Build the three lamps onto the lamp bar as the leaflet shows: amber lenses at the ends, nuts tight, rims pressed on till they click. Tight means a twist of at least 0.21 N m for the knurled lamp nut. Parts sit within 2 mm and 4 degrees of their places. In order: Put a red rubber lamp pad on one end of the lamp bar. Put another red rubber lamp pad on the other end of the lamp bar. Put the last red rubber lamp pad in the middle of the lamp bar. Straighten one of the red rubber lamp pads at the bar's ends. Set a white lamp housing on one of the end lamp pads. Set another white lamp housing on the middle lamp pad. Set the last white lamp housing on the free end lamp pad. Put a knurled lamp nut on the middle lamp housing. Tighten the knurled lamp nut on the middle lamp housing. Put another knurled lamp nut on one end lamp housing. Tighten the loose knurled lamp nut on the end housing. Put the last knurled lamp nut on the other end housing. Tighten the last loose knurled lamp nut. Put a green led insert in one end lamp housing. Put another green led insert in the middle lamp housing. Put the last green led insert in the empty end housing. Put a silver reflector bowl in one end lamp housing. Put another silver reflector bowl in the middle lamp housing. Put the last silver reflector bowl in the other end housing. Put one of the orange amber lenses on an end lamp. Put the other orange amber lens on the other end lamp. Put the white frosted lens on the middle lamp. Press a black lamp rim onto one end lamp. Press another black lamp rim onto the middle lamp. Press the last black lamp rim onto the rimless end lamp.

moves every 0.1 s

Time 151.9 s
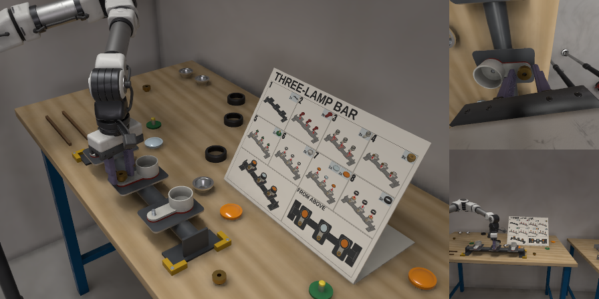C533 R442659468500600501439500421036e431579555

R500500500500445500500
R500500500500446500500
R500500500500446500500
R500500501501445500500
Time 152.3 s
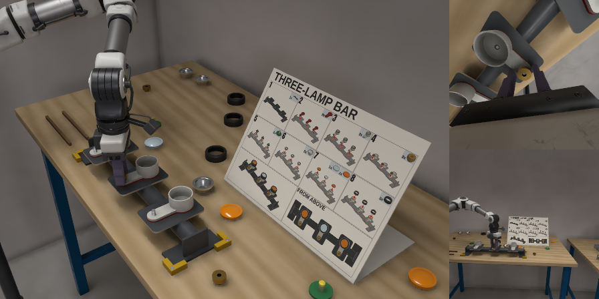C533 R442659468500600500517500401036e430576555

R500500500501445500500
R500500500500445500500
R500500500500446500500
R499500500500450501464e499495497
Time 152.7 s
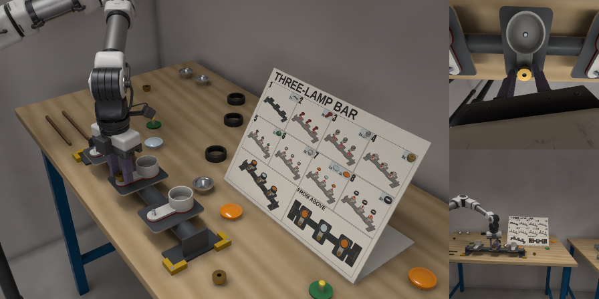C533 R442659468500600500584500446036e429571553

R500500500500468500500
R500500500500488500500
hold
hold
